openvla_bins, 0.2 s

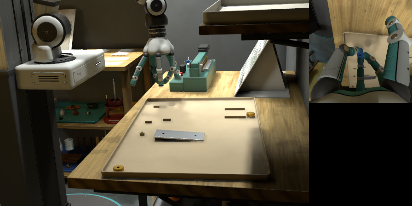R 22 -79 1486, 8 98 19, 53 12 -84, 11, tips 0 -15 146, 89 -29 145, 8 10 146, -8 11 146, -94 -31 143. Base. Camera 438, -6 -96 -29

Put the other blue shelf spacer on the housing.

141 110 168 130 105 122 0 128 128 128 128 128 128 128 128 128 128 128 128 128 128 128 128 128 128
